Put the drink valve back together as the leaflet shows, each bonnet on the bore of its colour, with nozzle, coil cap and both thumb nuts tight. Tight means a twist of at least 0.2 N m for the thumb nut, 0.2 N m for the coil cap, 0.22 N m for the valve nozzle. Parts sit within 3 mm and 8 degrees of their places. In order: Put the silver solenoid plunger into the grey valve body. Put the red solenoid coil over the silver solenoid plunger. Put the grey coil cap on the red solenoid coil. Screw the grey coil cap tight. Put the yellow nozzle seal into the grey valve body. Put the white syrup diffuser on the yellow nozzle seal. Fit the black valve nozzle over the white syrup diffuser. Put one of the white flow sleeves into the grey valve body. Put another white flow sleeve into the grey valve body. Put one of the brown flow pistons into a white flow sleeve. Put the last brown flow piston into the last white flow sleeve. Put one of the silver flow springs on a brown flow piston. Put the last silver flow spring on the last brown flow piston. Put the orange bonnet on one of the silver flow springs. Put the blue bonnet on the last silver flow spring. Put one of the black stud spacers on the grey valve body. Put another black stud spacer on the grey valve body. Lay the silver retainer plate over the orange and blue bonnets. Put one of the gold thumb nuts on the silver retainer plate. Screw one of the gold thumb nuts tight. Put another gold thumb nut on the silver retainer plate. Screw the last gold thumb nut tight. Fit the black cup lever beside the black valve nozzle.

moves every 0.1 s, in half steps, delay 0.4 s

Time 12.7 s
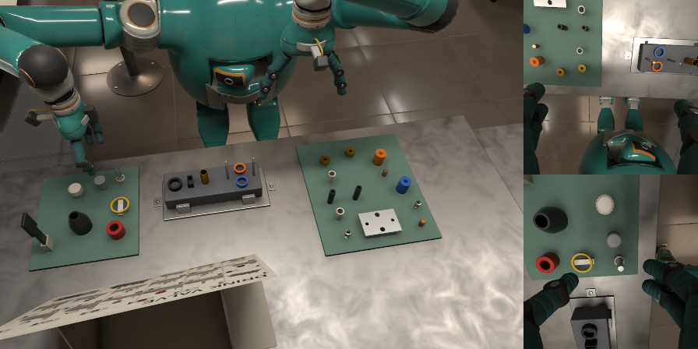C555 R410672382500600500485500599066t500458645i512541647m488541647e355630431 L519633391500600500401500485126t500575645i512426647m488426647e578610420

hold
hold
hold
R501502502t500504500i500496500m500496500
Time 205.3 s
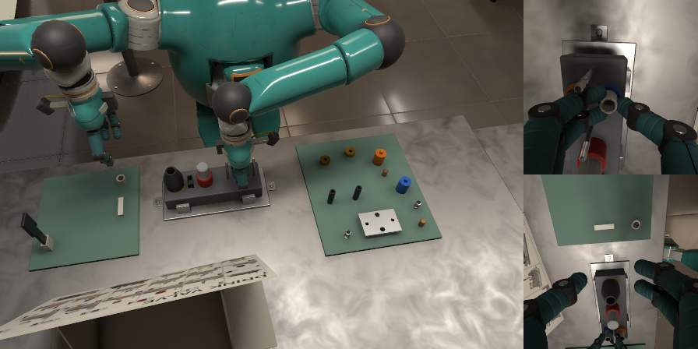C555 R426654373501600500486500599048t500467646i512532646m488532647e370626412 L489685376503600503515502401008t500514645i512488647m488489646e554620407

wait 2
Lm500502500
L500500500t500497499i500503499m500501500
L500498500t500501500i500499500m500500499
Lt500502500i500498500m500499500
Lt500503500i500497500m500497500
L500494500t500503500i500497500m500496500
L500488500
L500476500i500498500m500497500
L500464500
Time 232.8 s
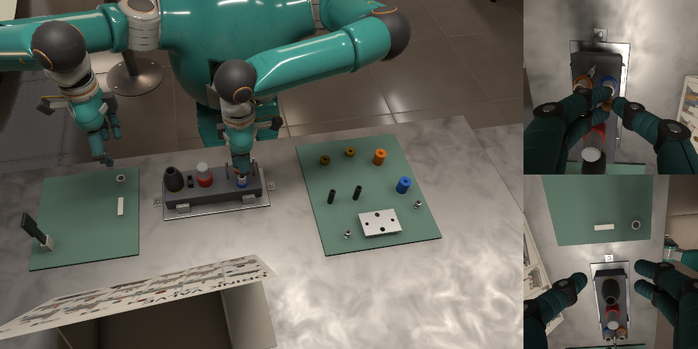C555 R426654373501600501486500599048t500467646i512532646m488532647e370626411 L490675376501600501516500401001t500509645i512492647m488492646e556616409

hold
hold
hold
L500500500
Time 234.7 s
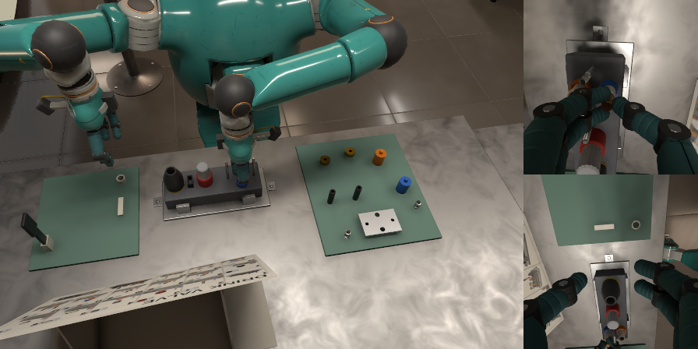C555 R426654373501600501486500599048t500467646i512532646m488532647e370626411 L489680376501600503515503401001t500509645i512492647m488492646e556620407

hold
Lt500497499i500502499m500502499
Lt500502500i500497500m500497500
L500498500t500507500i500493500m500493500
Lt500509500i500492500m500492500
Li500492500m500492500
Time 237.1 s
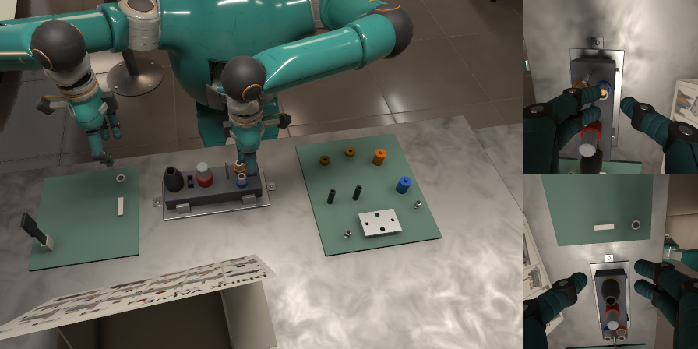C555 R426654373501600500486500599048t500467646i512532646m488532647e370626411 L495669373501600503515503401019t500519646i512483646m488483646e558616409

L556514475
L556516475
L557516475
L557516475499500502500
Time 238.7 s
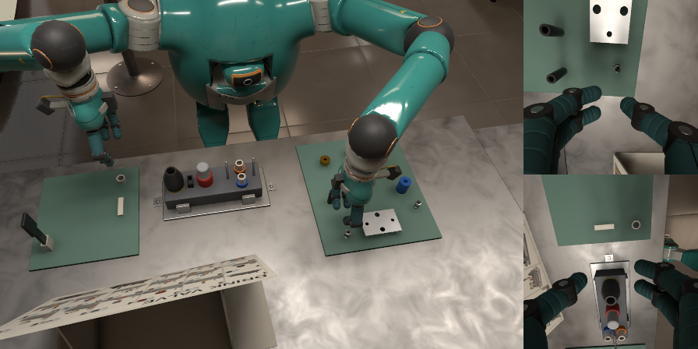C555 R426654373501600500486500599048t500467646i512532646m488532647e370627411 L544680351500600501517501401019t500519646i512483646m488483646e582626415

L500522500
L500510500
hold
L500502500
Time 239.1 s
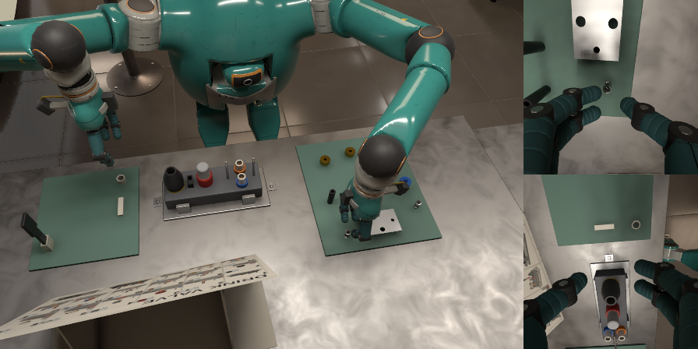C555 R426654373501600500486500599048t500467646i512532646m488532647e370627411 L548690349500600501517501401019t500519646i512483646m488483646e583631414

hold
hold
hold
hold
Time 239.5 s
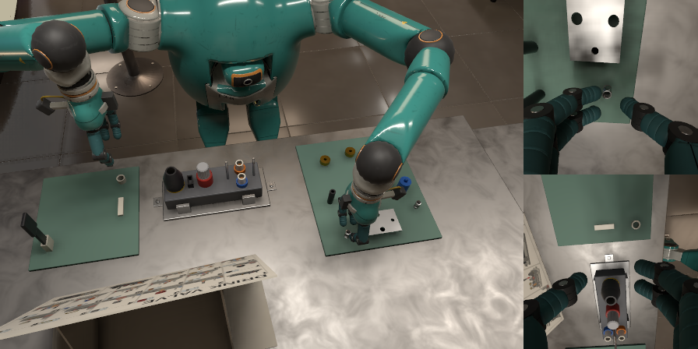C555 R426654373501600501486500599048t500467646i512532646m488532647e370627411 L548693349500600501517501401019t500519646i512483646m488483646e584632414

L500502500
L499506502
L499510502
L502510501
L500510500500502500500
L500510500
L500510500498500499500
L500510500
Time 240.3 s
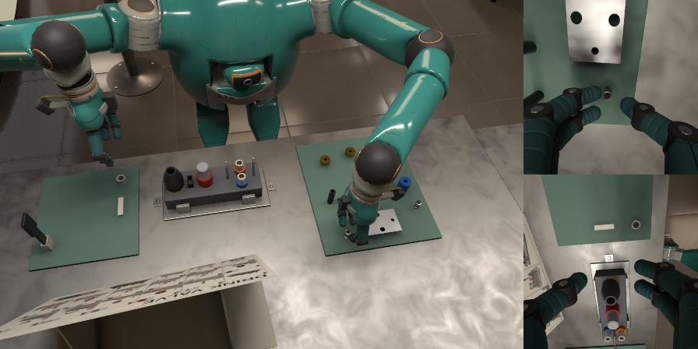C555 R426654373501600501486500599048t500467646i512532646m488532647e370627411 L548695349500600501517501401019t500519646i512483646m488483646e584633414

L498510499
L498510499
L500510500
L502508501
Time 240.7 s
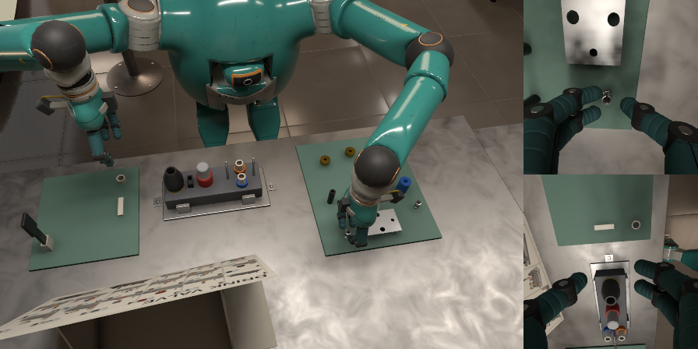C555 R426654373501600501486500599048t500467646i512532646m488532647e370627411 L548697349500600500516500401019t500519646i512483646m488483646e585634414

L502506501500502500500
L500504500
hold
hold
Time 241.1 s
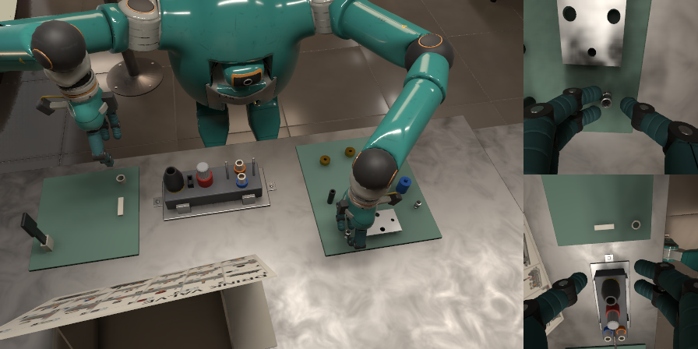C555 R426654373501600501486500599048t500467646i512532646m488532647e370627411 L548699349500600500516500401019t500519646i512483646m488483646e585635414

hold
Lt500495500i500505500m500504500
hold
Lt500495500i500505500m500504500
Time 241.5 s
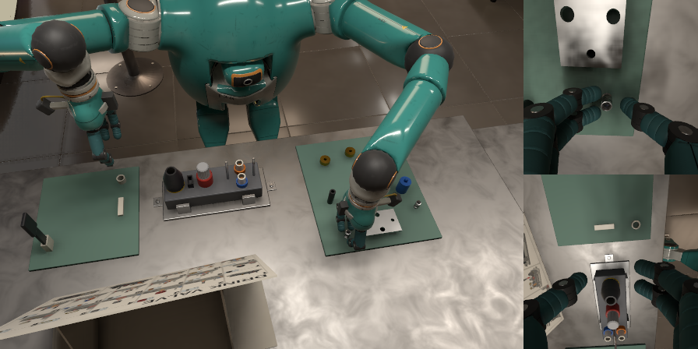C555 R426654373501600501486500599048t500467646i512532646m488532647e370627411 L548700349500600500515500401019t500519646i512483646m488483646e585635414

Lt500495500i500505500m500504500
Lt500495500i500505500m500504500
Lt500495500i500505500m500504500
Lt500495500i500505500m500504500
Lt500499500i500501500m500501500
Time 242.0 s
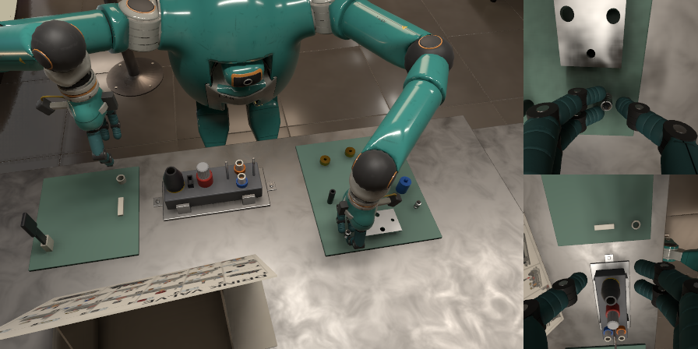C555 R426654373501600501486500599048t500467646i512532646m488532647e370627411 L548700349500600500515500401008t500512646i512488647m488487646e585635414

Lt500497498i500502499m500502499
Li500501499
Lt500495498i500503499m500504499
Lt500496499
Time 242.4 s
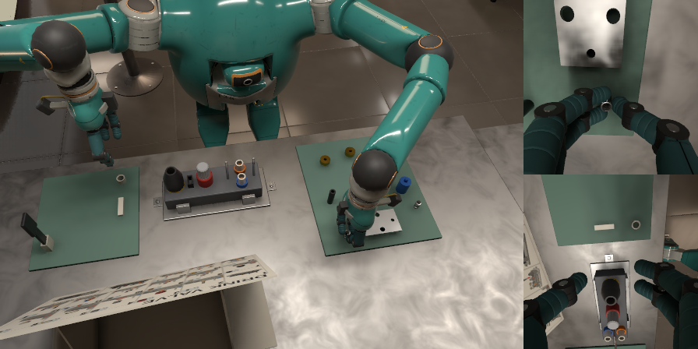C555 R426654373501600500486500599048t500467646i512532646m488532647e370627411 L548699349500600500515500401001t500509646i512493647m488489647e585635414

hold
hold
hold
L500496500
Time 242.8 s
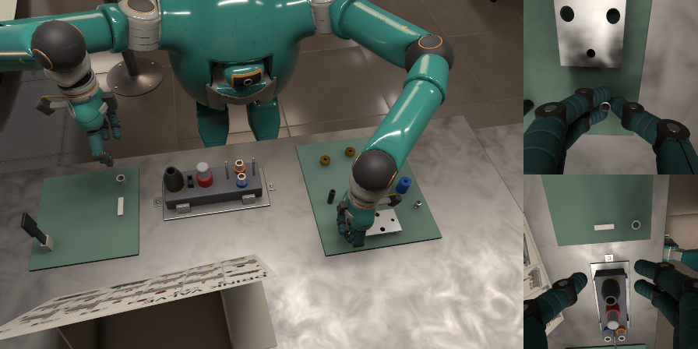C555 R426654373501600501486500599048t500467646i512532646m488532647e370627411 L548700349500600500515500401000t500507645i512494646m488489647e585635414

L500488500
L500476500
L500466500
L499452502
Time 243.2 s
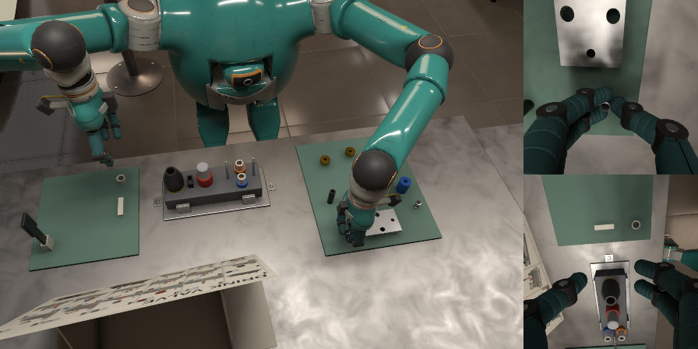C555 R426654373501600501486500599048t500467646i512532646m488532647e370627411 L548699349500600500515500401000t500507645i512494646m488489647e585635414

L499442502i500501500m500505498
L495440503
L488444507
L470458516e491472503
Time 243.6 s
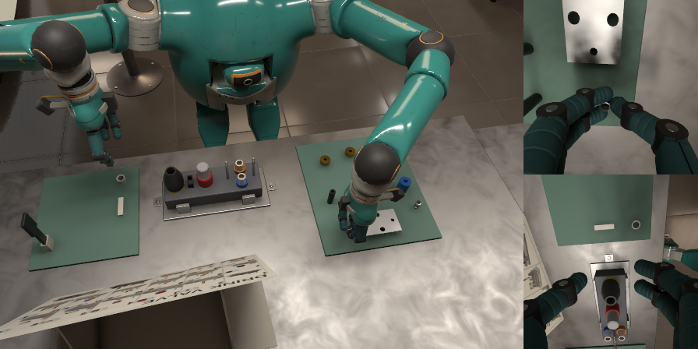C555 R426654373501600501486500599048t500467646i512532646m488532647e370627411 L548692349500600500515500401000t500507645i512494646m488489647e584632414

L457472525
L450480529
L449484531
L449482531
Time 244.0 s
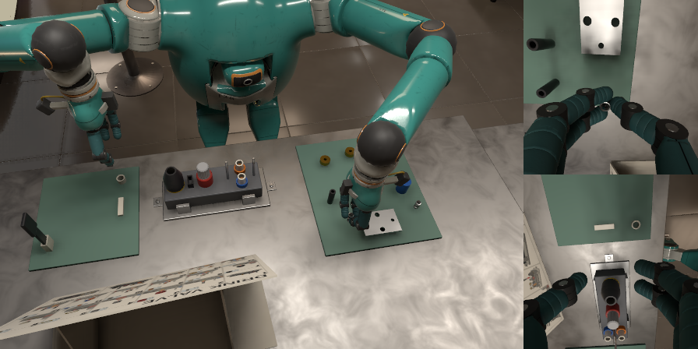C555 R426654373501600501486500599048t500467646i512532646m488532647e370627411 L546681350500600500515500401000t500507645i512494647m488490647e583628415

L449482531
L449484531
L449484531
L449482531
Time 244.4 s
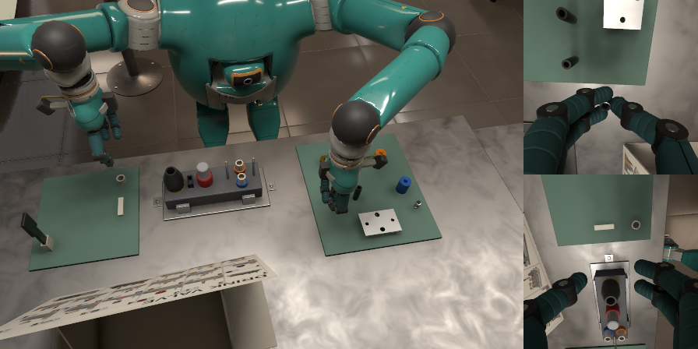C555 R426654373501600501486500599048t500467646i512532646m488532647e370626412 L534676357500600499515499401000t500507645i512494647m488490647e581622415

L449482531
L449484531
L447484530
L449482531e473480498
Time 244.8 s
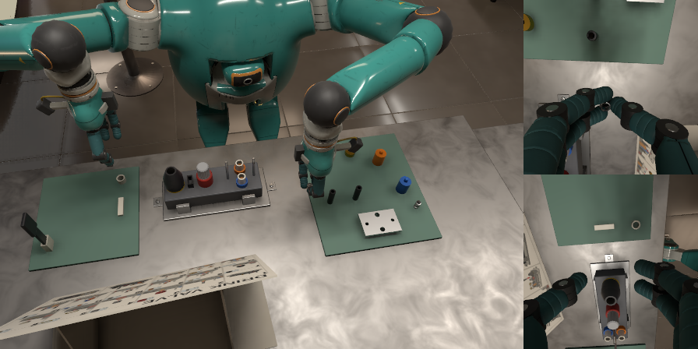C555 R426654373501600501486500599048t500467646i512532646m488532647e370626412 L523672364500600500515500401000t500507645i512494647m488490647e577620415

L449482531501500502500e473478498
L449486531
L449488531
L448498533
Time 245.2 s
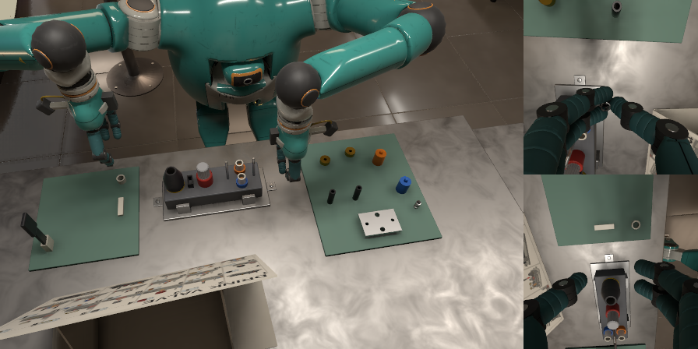C555 R426654373501600500486500599048t500467646i512532646m488532647e370626412 L513669370500600500515500401000t500507645i512494647m488490647e574617414

L447498532500500500500
L447500532
L448504533
L459522525
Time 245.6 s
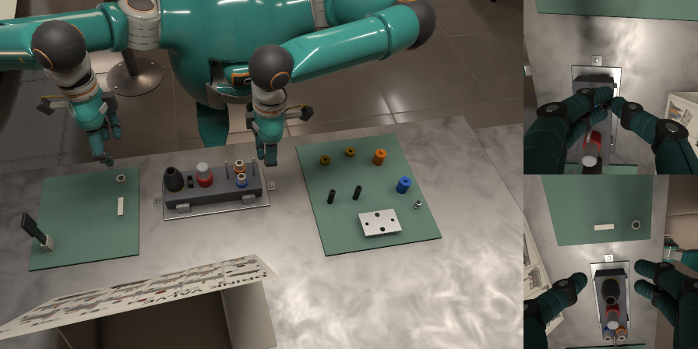C555 R426654373501600501486500599048t500467646i512532646m488532647e370626412 L500667378499600500515500401000t500507645i512494647m488490647e566613413

L472538517
L488544507t500498499i500499500
L498538501
L500526500
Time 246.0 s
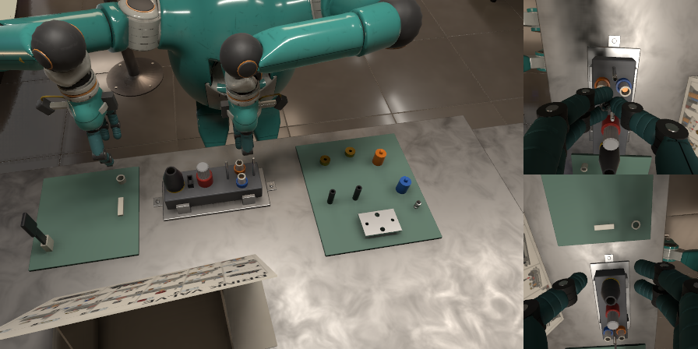C555 R426654373501600501486500599048t500467646i512532646m488532647e370626412 L490667384500600500515500401000t500507645i512494647m488490647e561612412

L500516500
L500508500
hold
hold
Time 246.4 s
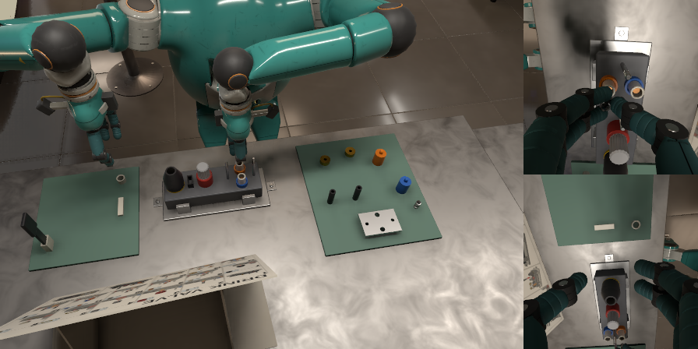C555 R426654373501600501486500599048t500467646i512532646m488532647e370626412 L488676385500600500516500401000t500508645i512493647m488490647e559616409

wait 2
L501502498
L503504497504500501500
L503506497507500504500
L503506497507500504500
L501504498505500504500
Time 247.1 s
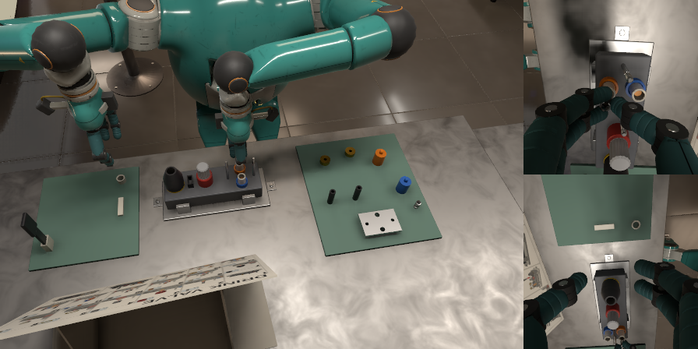C555 R426654373501600500486500599048t500467646i512532646m488532647e370626412 L488677385499600500515500401000t500508645i512493647m488490647e559616409

L501504498
L500504500
L500504500
L500504500
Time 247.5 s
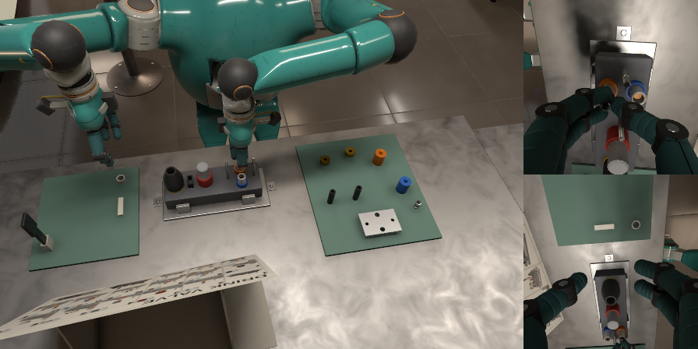C555 R426654373501600501486500599048t500467646i512532646m488532647e370626412 L488679384497600505515505401000t500508645i512493647m488490647e560618408

L500506500
hold
L500504500
L500504500
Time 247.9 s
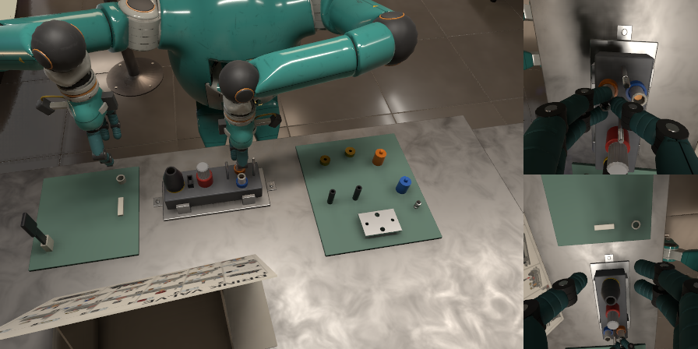C555 R426654373501600500486500599048t500467646i512532646m488532647e370626412 L488679384496600505515506401000t500508645i512493647m488490647e560619408

L500504500
L500504500
hold
hold
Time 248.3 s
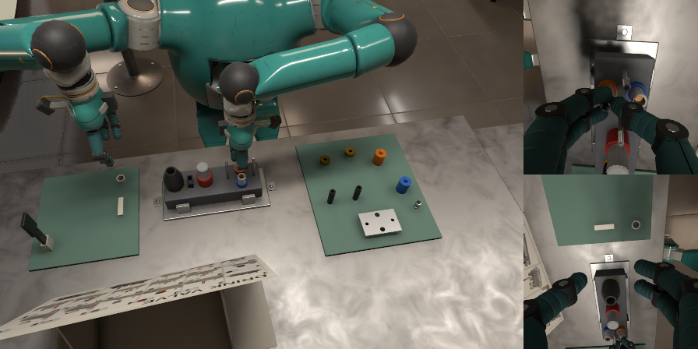C555 R426654373501600500486500599048t500467646i512532646m488532647e370626412 L488680384497600505515505401000t500508645i512493647m488490647e560619408

hold
Lt500499500m500502499
L500498500t500499500m500501500
Lt500502500i500498500m500498500
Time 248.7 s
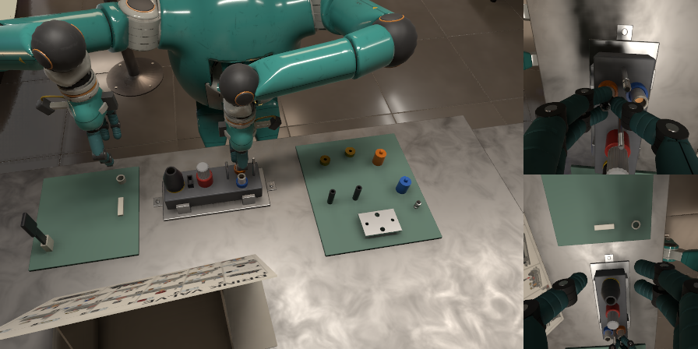C555 R426654373501600500486500599048t500467646i512532646m488532647e370626412 L488681384497600505515505401000t500508645i512493647m488490647e560620408

Lt500503500i500497500m500497500
Lt500504500i500495500m500496500
Lt500508500i500490500m500492500
Lt500507500i500489500m500492500
Li500491500m500493499
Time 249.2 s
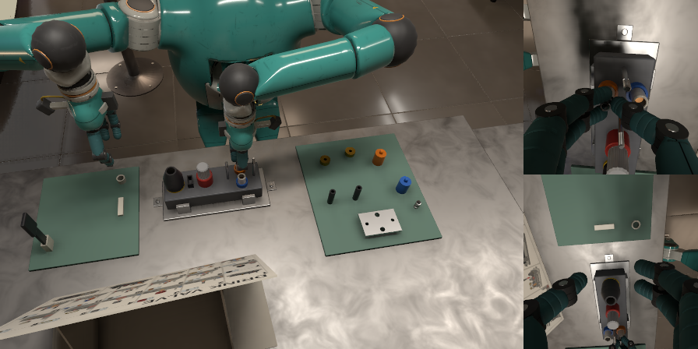C555 R426654373501600501486500599048t500467646i512532646m488532647e370626412 L488681384497600505515506401002t500509646i512493646m488489647e560619408

Li500497501m500500499
Lt500501500i500501500m500503500
hold
hold
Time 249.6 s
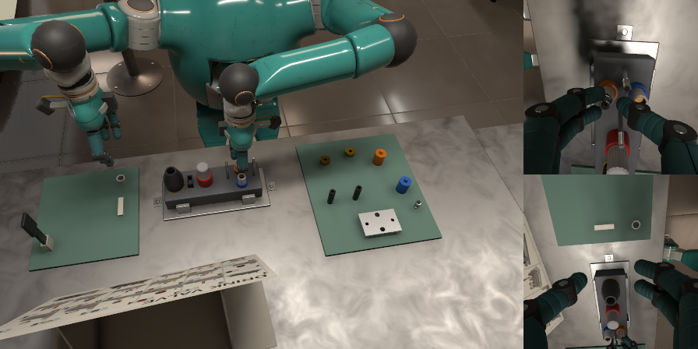C555 R426654373501600501486500599048t500467646i512532646m488532647e370626412 L488681384497600505515505401018t500517646i512483646m488481647e560619408

L500496500
L500492500
L500482500
L500472500
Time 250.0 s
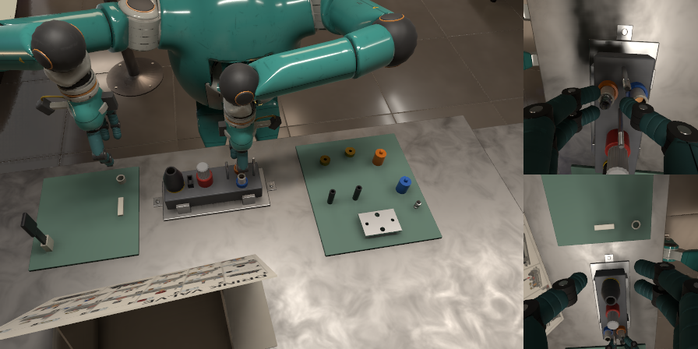C555 R426654373501600501486500599048t500467646i512532646m488532647e370626412 L488681384497600505515505401019t500518646i512482647m488482647e560619408

L502462499
L509452498
L524456497500504500500
L546476493500510500500
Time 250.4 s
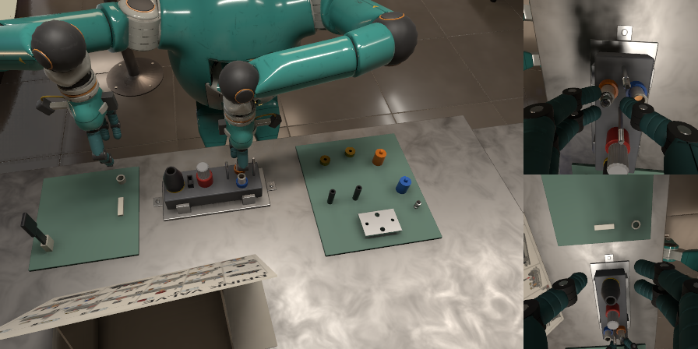C555 R426654373501600501486500599048t500467646i512532646m488532647e370626412 L488678384497600505515505401019t500518646i512482646m488483647e560618409

L559494491500514500500
L562500489500514500500
L559502491500516500500e545502518
L559504491498516499500
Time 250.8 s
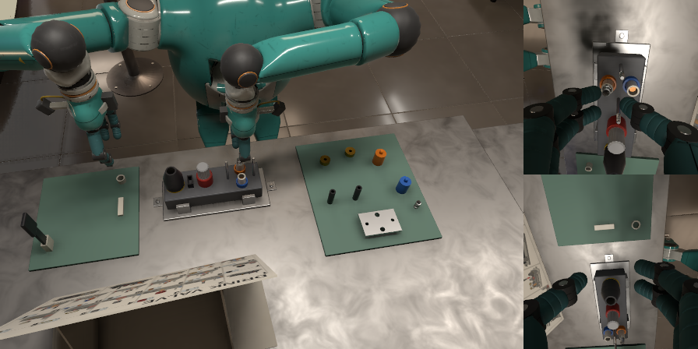C555 R426654373501600500486500599048t500467646i512532646m488532647e369626412 L492669384496600505513505401019t500518646i512482646m488483647e564615411

L559504491498514499500
L559506491500514500500
L561510491500514500500
L561510491498514499500
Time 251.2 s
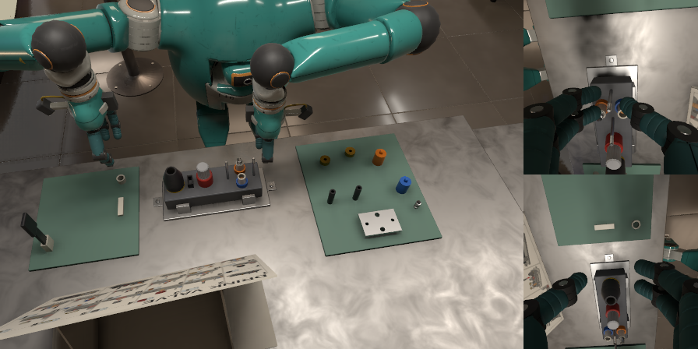C555 R426654373501600501486500599048t500467646i512532646m488532647e370626411 L505669382497600505502505400019t500518646i512482646m488483647e574616414

L559508491498514499500
L560508489498516499500
L560508489500516500500
L559508491500514500500
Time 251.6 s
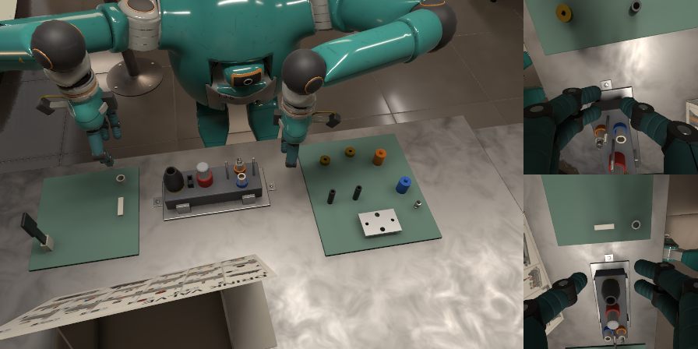C555 R426654373501600500486500599048t500467646i512532646m488532647e370626411 L518671380497600504491504400019t500518646i512482646m488483647e584619418

L561508491499514498500
L561508491499514498500
L559508491498514499500
L559510491498514499500e526504525
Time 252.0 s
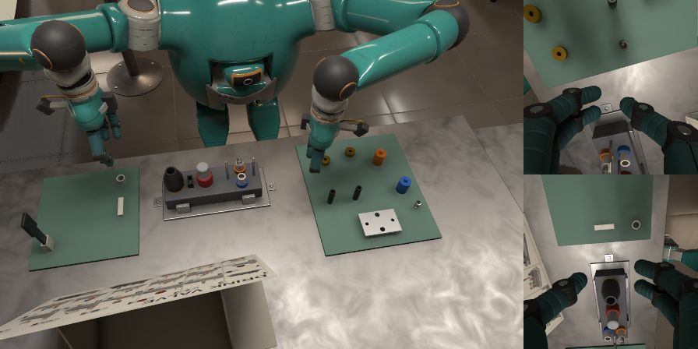C555 R426654373501600500486500599048t500467646i512532646m488532647e370626412 L531672377497600504479503402019t500518646i512482646m488483647e591622423

L559508491498514499500
L559508491500514500500
L559508491500516500500
L559510491498516499500
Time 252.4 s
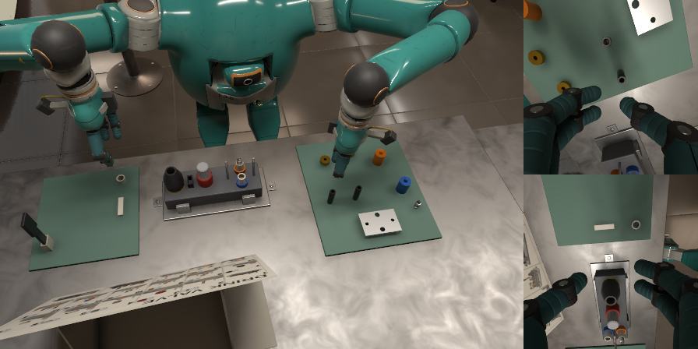C555 R426654373501600500486500599048t500467646i512532646m488532647e370626412 L543674376498600503470502405019t500518646i512482646m488483647e596624427

L559510491498514499500
L560508489498514499500
L562508489499514498500
L562508489499514498500
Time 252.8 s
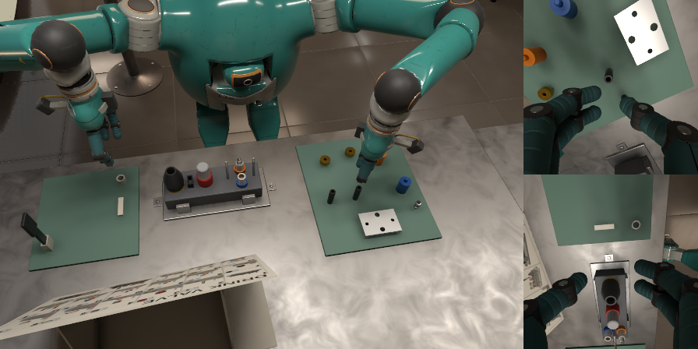C555 R426654373501600500486500599048t500467646i512532646m488532647e370627411 L556676374498600503460502408019t500518646i512482646m488483647e601625431

L561510491498514499500
L559510491498514499500
L559510491498514499500e509502511
L557512490500516500500e507500511
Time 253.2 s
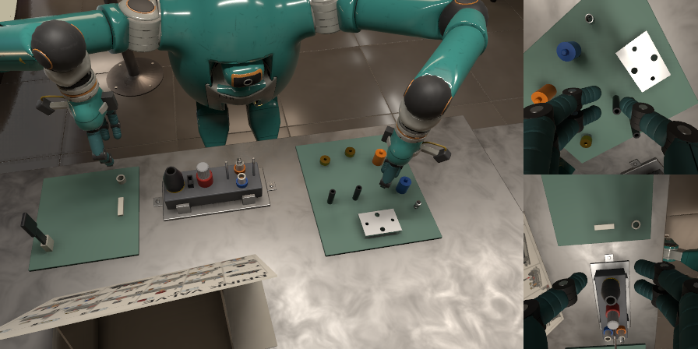C555 R426654373501600500486500599048t500467646i512532646m488532647e370627411 L571678371500600502449501414019t500518646i512482646m488483647e606628436

L546524493498512499500
L530544497499506498500
L515550498
L505542497
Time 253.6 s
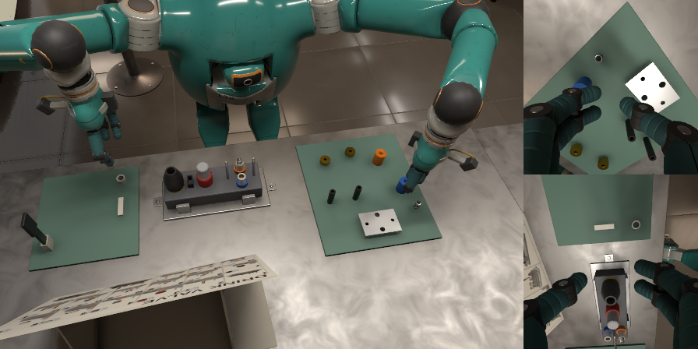C555 R426654373501600500486500599048t500467646i512532646m488532647e370626412 L584680369500600501440500420019t500518646i512482646m488483647e608629439

L500532500
L500520500
L500510500
hold
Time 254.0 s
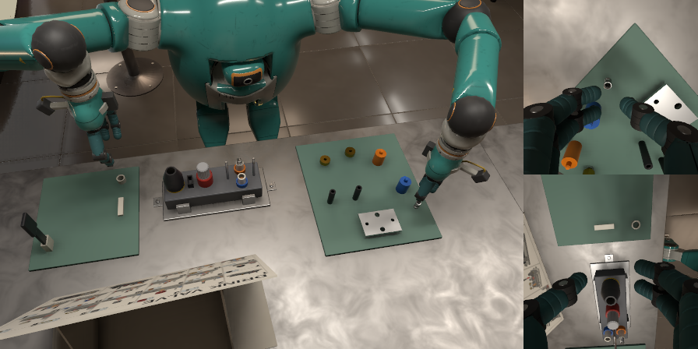C555 R426654373501600501486500599048t500467646i512532646m488532647e370626412 L590688368500600501436501423019t500518646i512482646m488483647e610632440

hold
hold
L500500500
L500504500
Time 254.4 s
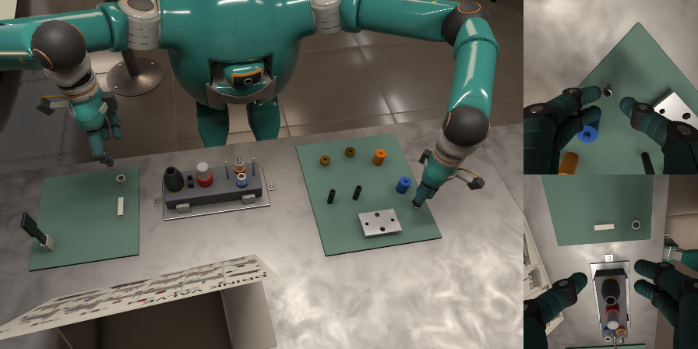C555 R426654373501600500486500599048t500467646i512532646m488532647e370626412 L590693368500600500436501423019t500518646i512482646m488483647e610633440

L500506500
L502508501
L502510501
L500512500
L500510500
L500510500499502502500
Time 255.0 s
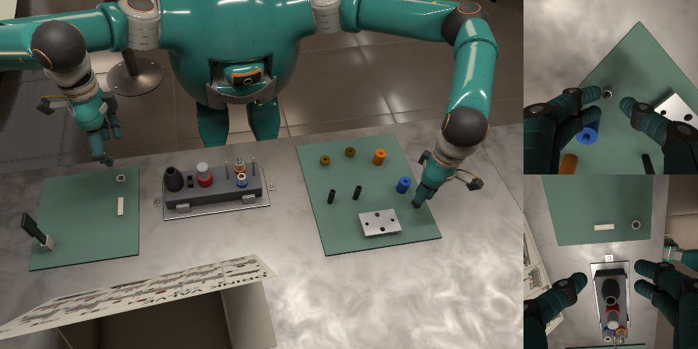C555 R426654373501600500486500599048t500467646i512532646m488532647e370626412 L590694368500600500436500423019t500518646i512482646m488483647e610634440

L502510501
L502510501
L500512500
L500512500
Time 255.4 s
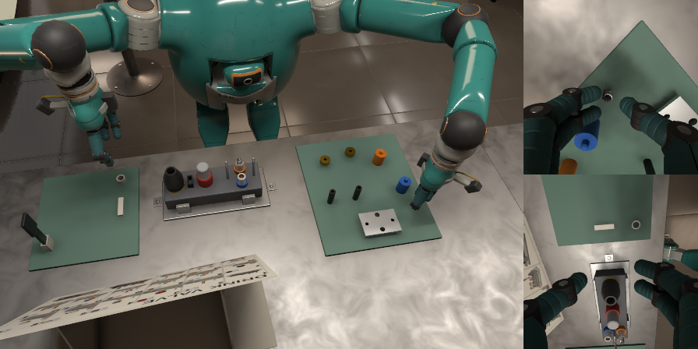C555 R426654373501600501486500599048t500467646i512532646m488532647e370626412 L590696368501600500436501423019t500518646i512482646m488483647e610634440

L500508500
L501506498
hold
L500502500
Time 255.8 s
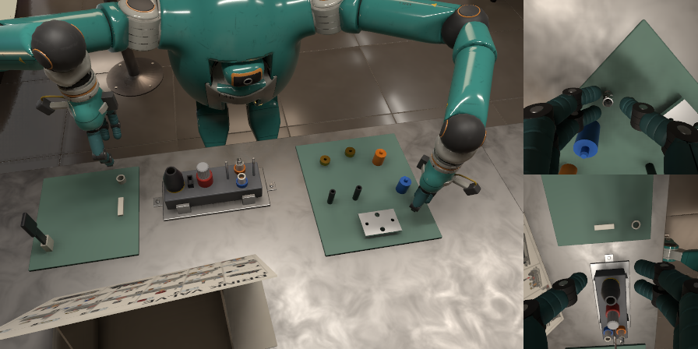C555 R426654373501600500486500599048t500467646i512532646m488532647e370626412 L590698368500600500436500423019t500518646i512482646m488483647e611636440

hold
hold
hold
Lt500494500i500505500m500505500
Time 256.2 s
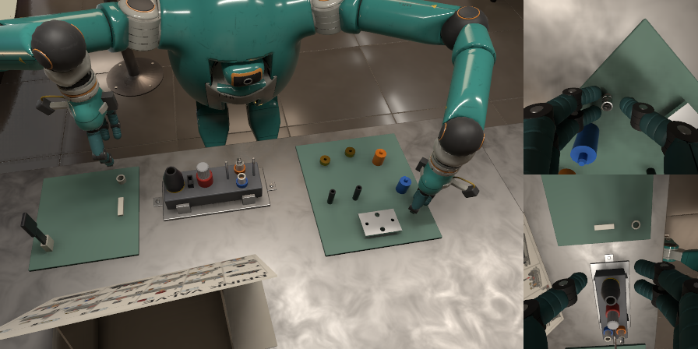C555 R426654373501600501486500599048t500467646i512532646m488532647e370626412 L590700368500600500436500423019t500518646i512482646m488483647e611636440

hold
Lt500494500m500505500
Lt500494500i500505500m500505500
Lt500494500i500505500m500505500
Lt500494500i500505500m500505500
Lt500499500i500501500m500506500
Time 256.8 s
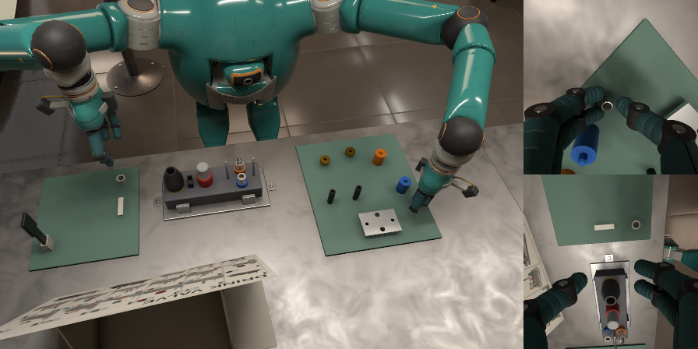C555 R426654373501600501486500599048t500467646i512532646m488532647e370626412 L590700368500600500436500423009t500512646i512487646m488487647e611636440

Lt500497498i500502499m500502499
Lt500496497i500503498
Lt500494498i500505499m500501499
hold
